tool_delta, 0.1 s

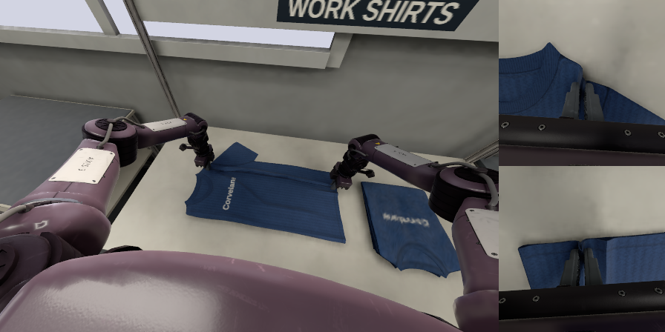R 398 701 386, 1 100 0, -18 0 -98, 6. L -212 700 496, 0 100 1, 19 -1 98, 6. Base. Head 11 54. Camera 720, 0 81 58, 100 0 0

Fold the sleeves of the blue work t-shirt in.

R501507487500499500495 L501492487500500500501 B500500500
